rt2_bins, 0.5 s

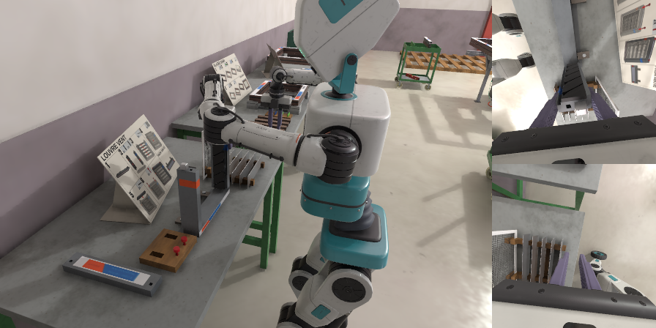R 341 -433 185, 0 0 -100, -100 -1 0, 26. L 486 -136 226, 0 -25 -97, 100 0 0, 66. Base. Camera 47 966 772, 26 -84 -47, -95 -30 2

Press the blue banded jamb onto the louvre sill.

0 128 128 128 128 128 128 204 128 128 119 128 128 128 144 128 128 128
